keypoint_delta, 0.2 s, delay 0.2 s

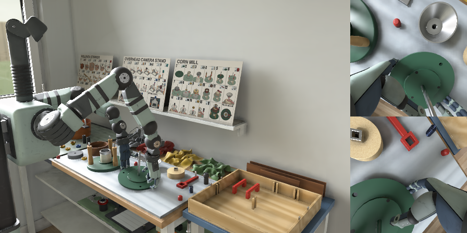R -127 605 1230, -50 71 49, 51 70 -50, 69, tips 12 -2 104, 20 80 106, 5 80 105, -8 34 55. L -202 581 1313, 55 54 -63, 35 -84 -41, 81, tips 12 31 89, 18 -112 88, 3 -111 91, -10 -111 87. Base. Camera 657, 0 25 97, 100 1 0

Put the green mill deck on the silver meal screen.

R498501502502501497497496503t500500500i500498501m500496500r500500500 L495505506501470497515481481t501500500i499507505m500500500r500501501 B500500500
